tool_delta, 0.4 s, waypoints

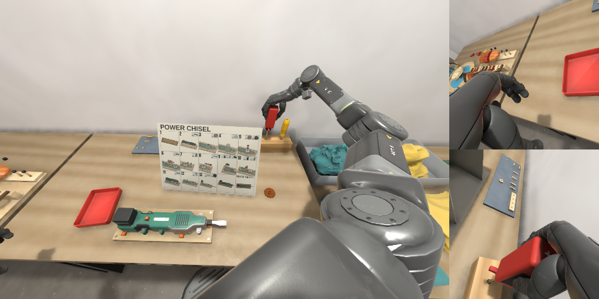R 224 417 619, -5 100 0, -95 -5 30, 29, tips 11 25 124, 21 68 127, 5 70 127, -12 54 120, -28 61 108. L -527 427 74, -7 99 8, 64 10 -76, 66, tips 15 -6 124, 24 -87 126, 6 -87 125, -10 -40 66, -22 -40 59. Base. Head -31 46. Camera 630, 0 72 70, 100 0 0

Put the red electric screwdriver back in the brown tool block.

R501499520500500500485t507541483i499475491m500483494r500500500 L500500500500500500501t500500500i500500500m500499500r500500499l500500500 B500500500 E500500
